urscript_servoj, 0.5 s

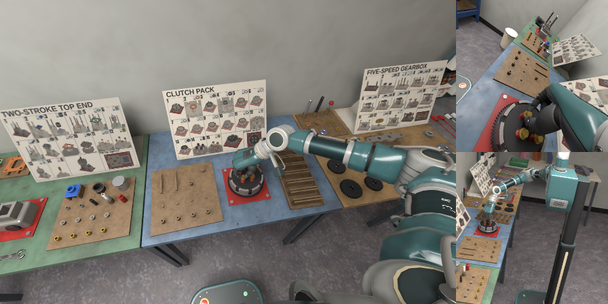R joints 55 56 -81 98 96 -46 -51, 469 -141 901, 0 -1 -100, 18 98 -1, 0, tips 15 35 124, 17 57 125, 6 44 65, -10 41 58, -21 41 52. Torso joints 813. Base. Head -11 53. Camera 125 -19 1527, 59 -11 -80, -19 -98 0
servoj([0.9604, 0.9815, -1.4104, 1.7139, 1.6741, -0.8026, -0.8838])
rq_move(254)
set_thumb([0.015, 0.035, 0.124])
set_index([0.017, 0.057, 0.125])
set_middle([0.006, 0.044, 0.065])
set_ring([-0.010, 0.041, 0.058])
set_little([-0.021, 0.041, 0.052])
set_torso([0.813])
set_base([0.000, 0.000, 0.0000])
set_head([-0.1924, 0.9243])

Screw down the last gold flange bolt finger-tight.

servoj([0.6434, 1.0081, -1.1349, 1.9698, 0.7600, -0.8002, 0.3884])
rq_move(255)
set_thumb([0.017, 0.046, 0.120])
set_index([0.018, 0.048, 0.122])
set_middle([0.006, 0.045, 0.063])
set_ring([-0.011, 0.042, 0.056])
set_little([-0.021, 0.042, 0.051])
set_base([0.000, 0.000, -0.0002])
